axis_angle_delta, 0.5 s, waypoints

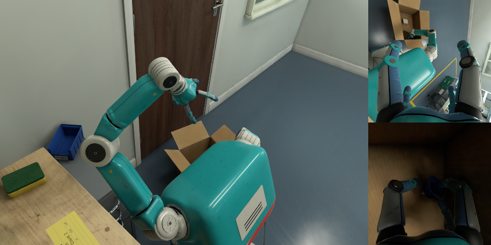R 236 -454 45, -25 -12 -96, -43 90 0, 56, tips 0 -35 123, 32 0 123, 0 35 123, -101 0 103. L 270 -25 1015, -8 -67 -74, 52 -66 54, 126, tips 0 73 123, 73 0 123, 0 -73 123, -73 0 123. Camera -133 567 1545, 45 -60 -66, -76 -65 7

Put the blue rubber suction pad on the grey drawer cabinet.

right position: -0.8 -0.2 -1.8; rotation: -0.42 -0.89 0.18 0.1; gripper: 5.6; thumb: 0.0 -0.1 0.0; index: 0.0 0.0 0.0; middle: 0.0 0.0 0.0; ring: 0.0 0.0 0.0
